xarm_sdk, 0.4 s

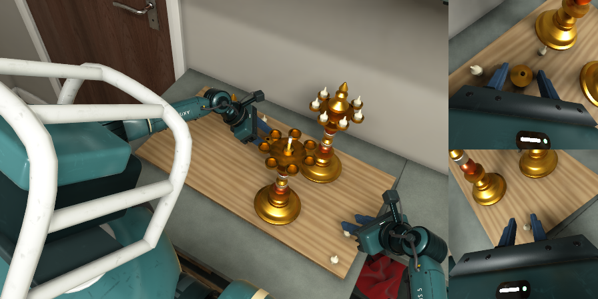R 503 -281 78, 35 62 -71, 87 -49 0, 30. L 660 28 35, 35 -61 -71, -87 -50 0, 60. Base. Camera -52 -268 927, 53 33 -78, 53 -85 0
right.set_servo_cartesian([503.0, -281.4, 78.5, -179.8, -45.1, 60.2])
right.set_gripper_position(234)
left.set_servo_cartesian([659.9, 28.3, 35.1, 179.6, -45.1, -59.7])
left.set_gripper_position(460)
base.move(0.0, 0.0, 0.0)

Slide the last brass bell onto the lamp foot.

right.set_servo_cartesian([503.1, -281.5, 78.5, -179.8, -45.1, 60.2])
left.set_servo_cartesian([659.8, 28.5, 28.8, 179.6, -45.1, -59.6])
